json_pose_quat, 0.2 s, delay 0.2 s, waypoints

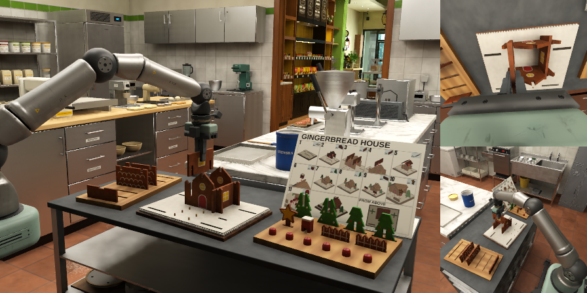R 659 -249 185, 0 0 -100, -10 -100 0, 7. Base. Camera -559 -1045 525, 84 50 -20, 51 -86 1
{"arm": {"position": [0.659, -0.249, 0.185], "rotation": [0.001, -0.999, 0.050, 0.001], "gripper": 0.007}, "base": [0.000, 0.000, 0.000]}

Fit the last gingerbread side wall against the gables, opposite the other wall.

{"arm": {"rotation": [0.001, -0.999, 0.049, 0.001], "gripper": 0.000}, "base": [0.000, -0.001, 0.000]}
